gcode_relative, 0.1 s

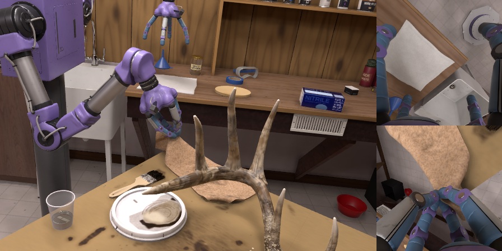R 594 -260 97, 49 9 -87, -70 63 -33, 0, tips 0 -8 180, 12 -2 181, -3 12 181, -10 1 181. L 444 406 298, 0 0 -100, 0 -100 0, 195, tips 0 110 179, 110 0 179, 0 -110 179, -110 0 179. Camera 698 -1289 583, -5 91 -41, 99 10 9

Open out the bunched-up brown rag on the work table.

T1 G91 G1 X-0.2 Y-2.8 Z10.0 A0.0 B0.0 C0.0 S0.0
